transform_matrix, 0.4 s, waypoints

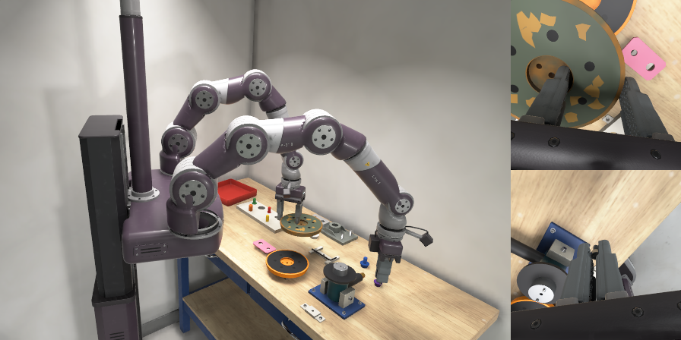R 545 -283 185, -1 0 -100, -39 -92 1, 9. L 431 114 166, 1 -2 -100, -76 65 -2, 56. Base. Camera -33 -990 787, 27 90 -35, 96 -27 4
right matrix: 0.919 -0.395 -0.005 0.545 -0.395 -0.919 -0.004 -0.283 -0.003 0.005 -1.000 0.185; gripper: 0.009
left matrix: -0.649 -0.760 0.011 0.431 -0.760 0.649 -0.019 0.114 0.007 -0.021 -1.000 0.166; gripper: 0.056
base: 0.000 0.000 0.000

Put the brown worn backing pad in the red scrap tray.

right matrix: 0.919 -0.395 -0.005 0.545 -0.395 -0.919 -0.003 -0.283 -0.003 0.005 -1.000 0.185; gripper: 0.000
left matrix: -0.684 -0.730 0.007 0.408 -0.730 0.684 -0.010 0.269 0.003 -0.012 -1.000 0.159; gripper: 0.046
